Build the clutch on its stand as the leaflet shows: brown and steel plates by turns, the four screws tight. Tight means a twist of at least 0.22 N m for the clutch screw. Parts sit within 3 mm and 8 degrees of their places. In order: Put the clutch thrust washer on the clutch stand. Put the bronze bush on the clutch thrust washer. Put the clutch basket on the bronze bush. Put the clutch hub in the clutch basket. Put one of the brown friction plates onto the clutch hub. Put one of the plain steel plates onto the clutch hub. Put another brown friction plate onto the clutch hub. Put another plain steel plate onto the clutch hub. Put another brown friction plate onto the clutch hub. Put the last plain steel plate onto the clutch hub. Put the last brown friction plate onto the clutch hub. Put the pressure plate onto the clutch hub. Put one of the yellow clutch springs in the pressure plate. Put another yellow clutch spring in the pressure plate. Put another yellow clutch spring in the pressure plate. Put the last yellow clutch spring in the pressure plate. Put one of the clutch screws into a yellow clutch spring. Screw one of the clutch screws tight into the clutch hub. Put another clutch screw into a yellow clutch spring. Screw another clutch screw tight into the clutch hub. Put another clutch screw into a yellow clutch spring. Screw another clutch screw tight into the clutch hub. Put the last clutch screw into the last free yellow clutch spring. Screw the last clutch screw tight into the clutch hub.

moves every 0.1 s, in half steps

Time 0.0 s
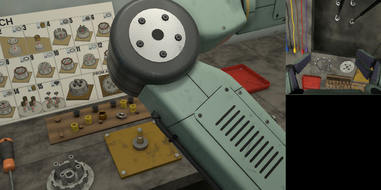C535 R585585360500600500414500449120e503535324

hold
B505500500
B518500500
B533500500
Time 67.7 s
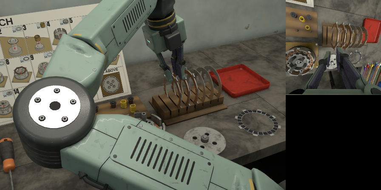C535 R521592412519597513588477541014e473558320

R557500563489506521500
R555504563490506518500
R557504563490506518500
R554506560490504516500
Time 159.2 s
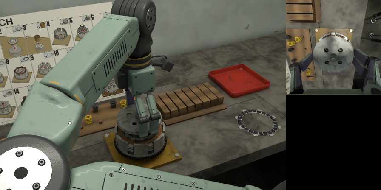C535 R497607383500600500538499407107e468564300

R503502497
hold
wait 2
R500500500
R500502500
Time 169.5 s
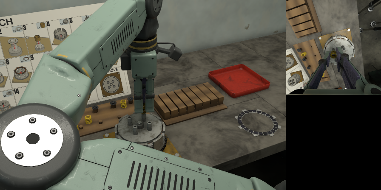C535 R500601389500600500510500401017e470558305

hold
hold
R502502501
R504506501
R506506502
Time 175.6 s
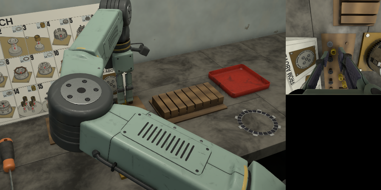C535 R484619426501600499537499407028e476567337

hold
R498500499
R498504499
R500510500
R502512501502500501500
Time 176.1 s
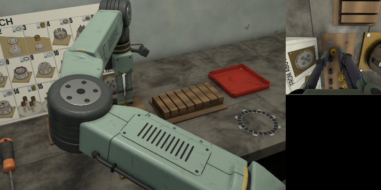C535 R484620426501600499537499407028e476567337

R499512502
R500510500
R500512500
R500512500499500502500
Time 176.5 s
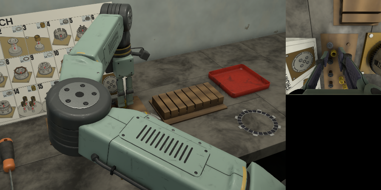C535 R484623426500600500537500407028e475568336

R500510500
R500508500
R500504500
hold
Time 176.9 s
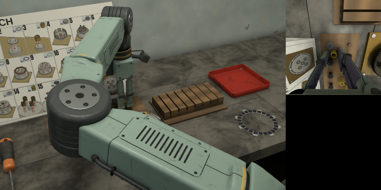C535 R484624426500600500537500407028e475569337

hold
R500500500500500500486
hold
hold
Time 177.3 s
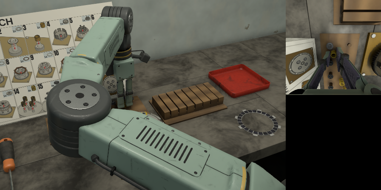C535 R484624426500600500537500407017e475569337

hold
hold
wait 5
R500492500
R500484500
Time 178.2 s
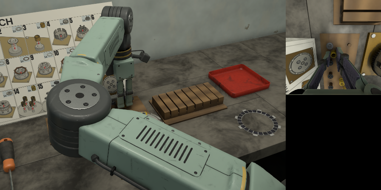C535 R484624426500600500537500407017e475569337

R501472498
R502460494500496500500
R507450485500490500500
R513444475500486500500
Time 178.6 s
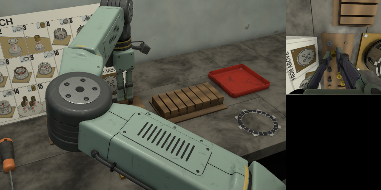C535 R485616425500600500540500408017e476565335

R515442461500480500500
R519440449501472498500
R524446443501470498500
R526454441498470499500
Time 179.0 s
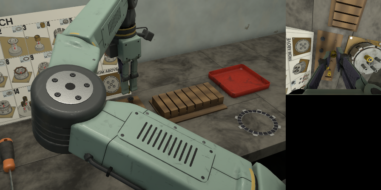C535 R489603415500600501556501417017e475557326

R528466436498470499500
R530476430498468499500
R529488425499470497500
R532496424499470497500
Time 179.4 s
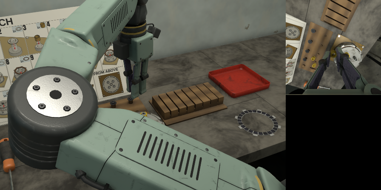C535 R495598400499600501573501432017e473551313

R532500422499470497500
R531500428498472499500
R524502441498478499500e494506454
R519506456499484497500e486528472
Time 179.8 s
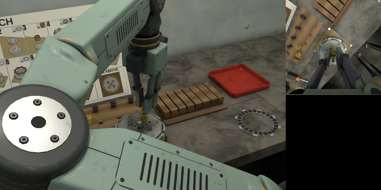C535 R501598385499600501585501448017e473550300

R511512472
R507514485
R504510495
R501508496
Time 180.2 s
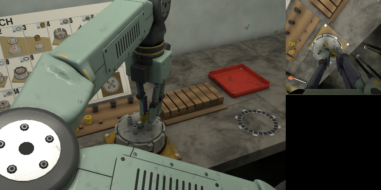C535 R503600381500600500587500451017e471553297

hold
hold
hold
R500502500
R499504497500498500500
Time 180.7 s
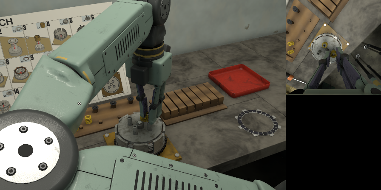C535 R503601381500600500587500451017e471553297

R499506497
R500508500
R500510500
R500510500
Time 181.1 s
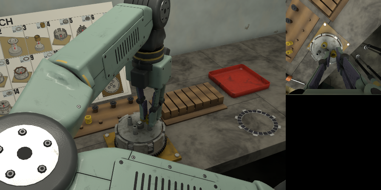C535 R503603381500600500587500451017e471554297

R500510500
R501512498
R501512498
R501512498
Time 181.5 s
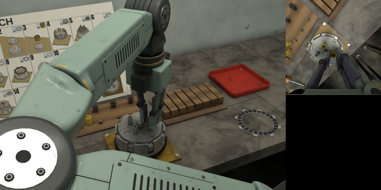C535 R503605380500600500587500451017e471555296

R500510500
hold
R500498500
hold
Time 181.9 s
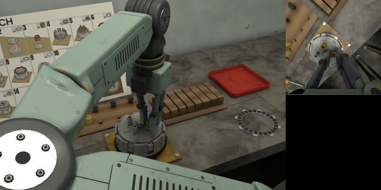C535 R503606381500600500587500451017e470555296

hold
hold
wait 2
R501498498500500500506
hold
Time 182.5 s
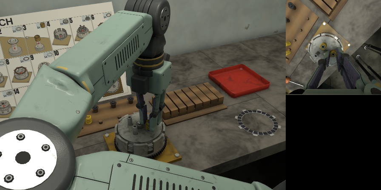C535 R503606380500600500587500451023e470555296

R500500500
hold
hold
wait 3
R497494501500502500504
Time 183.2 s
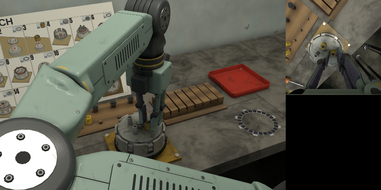C535 R503606380500600500587500451023e470555296

R493486502500504500500
R484482505498510499500
R472482509497516501500
R460490518500522500500
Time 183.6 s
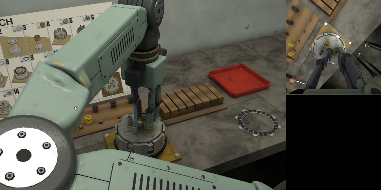C535 R499602382500600499584499445027e471555297

R451498521500528500500
R446504522500532500500
R446504522499532502503
R442502523501532503500
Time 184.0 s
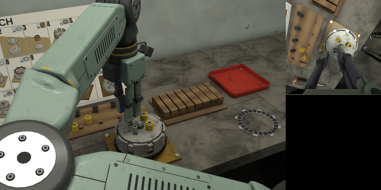C535 R488602386500600499569499428027e469559300

R442504523502532501500
R440508522500530500500
R439512524499528502500e501502517
R437516525499528502500
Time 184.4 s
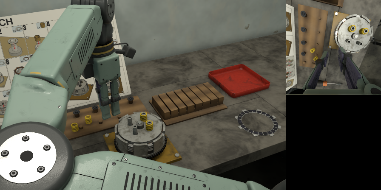C535 R475604391500600499552499414030e468562304

R432522526502526501500
R430530527502524501500
R432534528501522503500
R440534526501520503500
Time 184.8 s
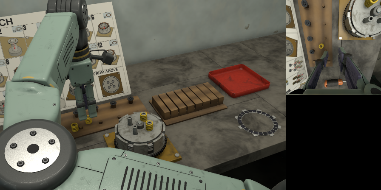C535 R461610397500600499535499406030e468566309

R451534521499516502500
R465532516
R480528510502504501500
R487522506
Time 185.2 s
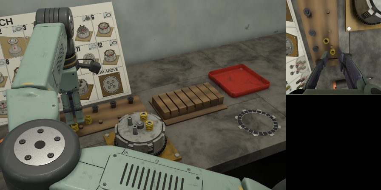C535 R453617400500600499527499404030e468570313

R493514502
R498506499
hold
R500502500
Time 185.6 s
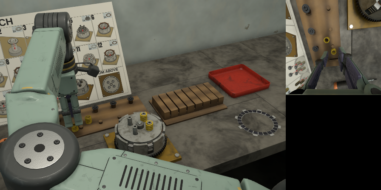C535 R452619400500600500527500404030e467571313

hold
R500500500
hold
R500500500
R500504500
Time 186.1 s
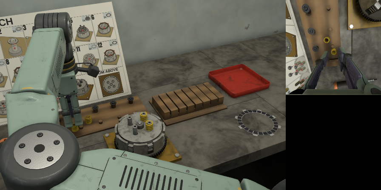C535 R452619401500600500527500404030e467571313

R500510500
R500512500
R500512500
R500512500
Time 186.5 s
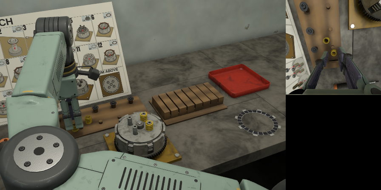C535 R452621400500600500527500404030e467572313

R500512500
R501512498
R501510498
R500510500
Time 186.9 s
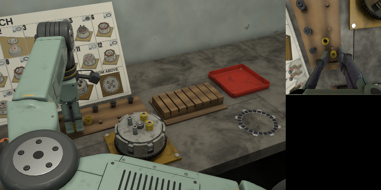C535 R452624400500600500527500404030e467573312

R500508500
hold
hold
R500500500500500500485
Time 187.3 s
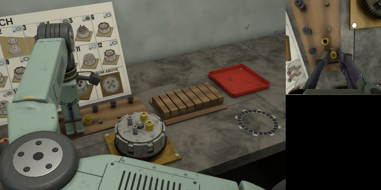C535 R452625400500600500527500404030e467574312

hold
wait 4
R500500500500500500497
hold
hold
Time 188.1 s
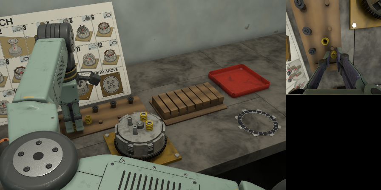C535 R452625400500600500527500404017e467574312

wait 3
R500492500
R501484498
R501472498
R503462497500502500500
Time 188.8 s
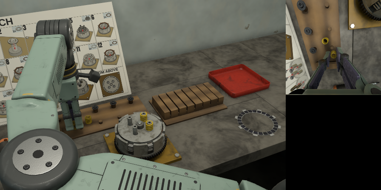C535 R452621400500600500527500404017e467572312

R513452494500508500500
R525448487500514500500
R537444479500518500500
R546442471500524500500
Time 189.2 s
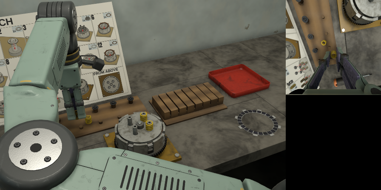C535 R457610397500600500518500402017e468567309

R551444467500526500500e508450465
R556452466500528500500e512446464
R562464466498528499500
R568476468499526497500
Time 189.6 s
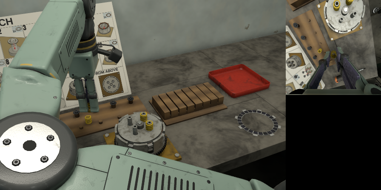C535 R469600390499600500498500400017e470558302

R572486467499526497500
R573496464500528500500
R572500463500526500500
R567500464499524497500
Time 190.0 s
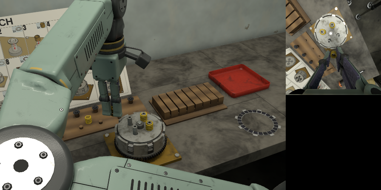C535 R484598383498600501478500402017e470558295

R555502468499520497500
R542508476499514497500
R528512486499508497500
R515514494
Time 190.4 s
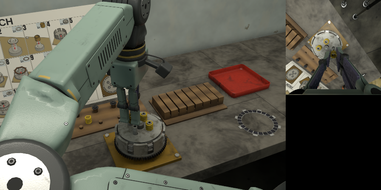C535 R494600377499600501467500405017e470559292

R507512498
R503506499
hold
hold
R500500500
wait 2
R502502501
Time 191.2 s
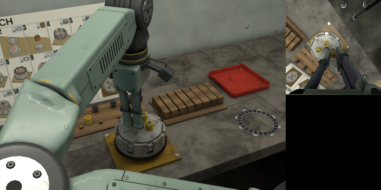C535 R495601377500600500467500406017e469559292

R502504501
R501506503
R499508502
R500508500
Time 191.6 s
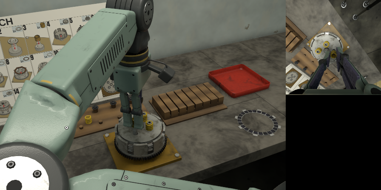C535 R495602377500600500467500406017e469560293

R500508500
R500500500
hold
hold
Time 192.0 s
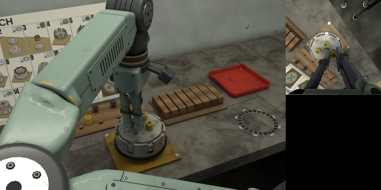C535 R495603377500600500467500406017e469560292

hold
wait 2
R500502500
R502506501
R502510501
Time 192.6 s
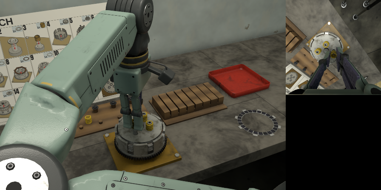C535 R495603377500600500467500406017e469560292

R503510499
R501512498
R500512500
R502508501
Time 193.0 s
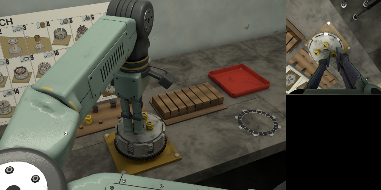C535 R495606377500600500467500406017e469561292

R502504501
hold
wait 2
R503500499501502498506
hold
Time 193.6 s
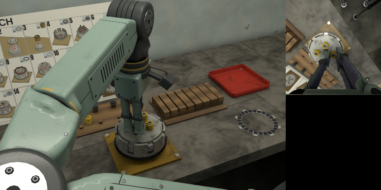C535 R495606377500600500467500406018e469562292

R500500500498500499500
hold
hold
hold
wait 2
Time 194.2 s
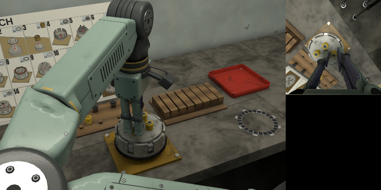C535 R495606377500600500467500406023e469562293

R497492501502502501504
R494486506500504500500
R482484517500510500500
R471486530500516500500
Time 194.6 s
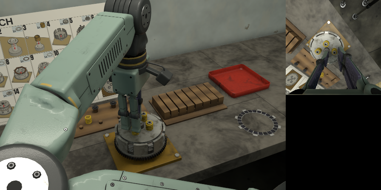C535 R493604379500600500463500407027e469561294

R457492540500524500500e501496530
R448498548500530500503e504482531
R444504549500530500500
R442508552502530501500
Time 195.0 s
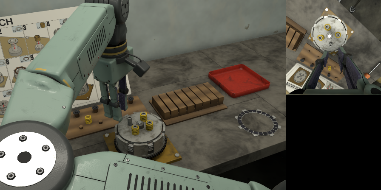C535 R483603388501600499446500416030e469560301

R444518553502528501500
R444522553501526503500
R442530554499522502500
R442534552499518502500
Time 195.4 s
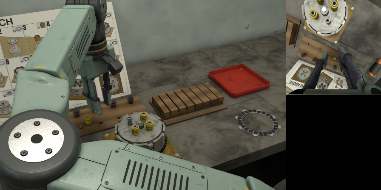C535 R471607400501600499431500428030e469564312

R449538546501516503500
R461540535501512503500
R472538526502508501500
R482534517502504501500
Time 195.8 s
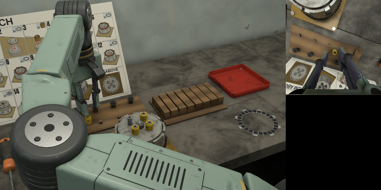C535 R462615408501600499424500435030e469569320

R491524508
R495514503
R497508501
hold
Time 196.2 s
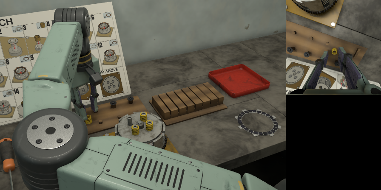C535 R460619409500600499424500435030e469571320

hold
hold
R500502500
R500506500
R498510499
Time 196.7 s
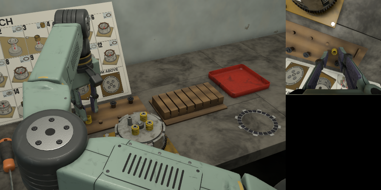C535 R460620409500600500424500435030e469571320

R498512499
R498512499
R501512498502500501500
R501510498
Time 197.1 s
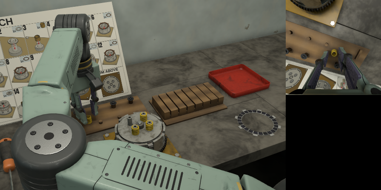C535 R460623408500600500424500435030e469572319

R499510497
R499510497
R499508497
hold
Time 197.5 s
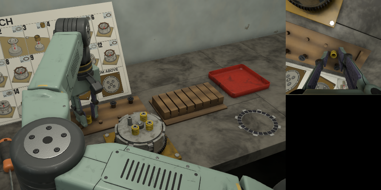C535 R460624408500600500424500435030e468573318

hold
R500500500499500502485
hold
R500500500500500500500
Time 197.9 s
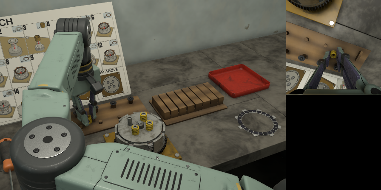C535 R460624408499600500424500435017e468573318

hold
R500500500
hold
R500500500500500500497
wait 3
R500492500
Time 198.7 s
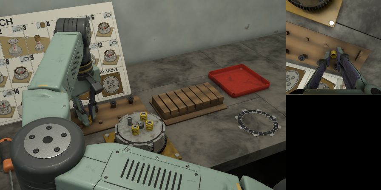C535 R460624408500600500424500435017e468573318

R500484500
R502472501
R505460497
R511448491500504500500
